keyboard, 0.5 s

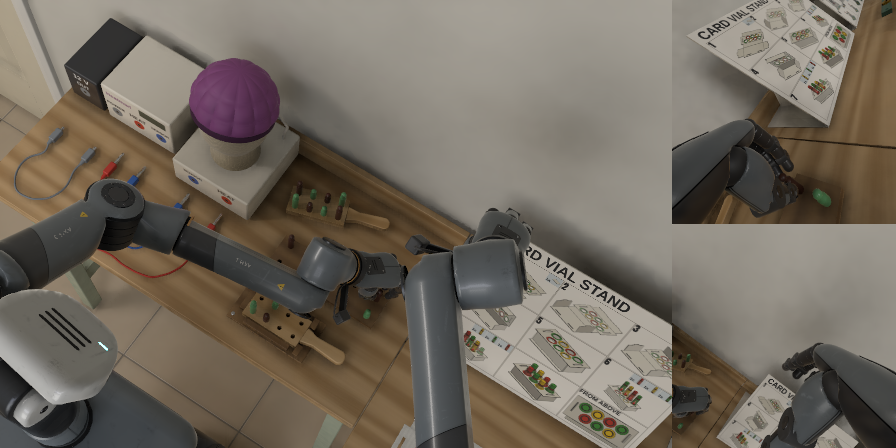R 284 972 396, 0 100 0, 53 0 85, 96, tips 17 -13 122, 29 106 123, 6 107 125, -18 107 121. L 212 1382 485, 7 100 0, -96 7 -28, 14, tips 17 -32 123, 25 -62 125, 6 -62 124, -13 -40 67. Camera 1439, 8 91 41, 100 -9 0

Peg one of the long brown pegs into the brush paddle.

L> f8 x1
